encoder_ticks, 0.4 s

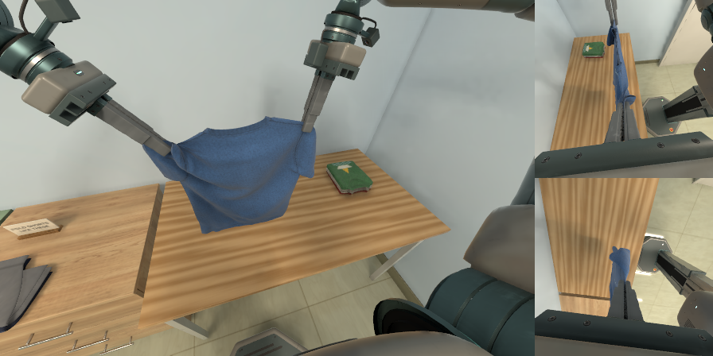R joints 143 49 -121 108 -45 82 -40, 494 -237 580, -5 25 -97, -100 0 5, 3. L joints 92 40 -54 112 116 -90 -8, 496 87 580, -4 -56 -83, -100 0 5, 3. Torso joints 856. Base. Head -17 43. Camera 134 -25 786, 70 -22 -68, -30 -95 0
3674,2602,672,3277,1542,2985,1597,3,3094,2506,1434,3328,3373,1024,1955,3,856,0,0,2048,1852,2538

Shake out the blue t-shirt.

3709,2611,685,3383,1594,2978,1685,0,3094,2563,1462,3434,3454,1032,2037,0,856,0,0,2048,1852,2538
